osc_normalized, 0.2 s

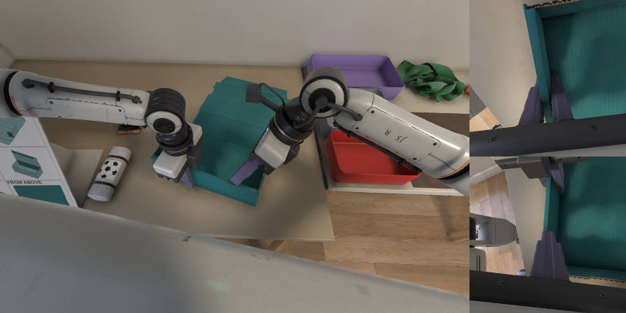R 349 52 105, -21 45 -87, 92 -20 -33, 0. L 356 181 20, -2 0 -100, 99 -15 -2, 11. Base. Head 12 58. Camera 134 13 543, 52 11 -85, 21 -98 0

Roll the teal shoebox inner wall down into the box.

[0.000, 0.001, -0.002, 0.000, 0.000, 0.000, 0.99, 0.001, 0.001, -0.020, 0.002, -0.003, -0.002, 0.87, 0.000, 0.000, 0.000, 0.000, 0.000]
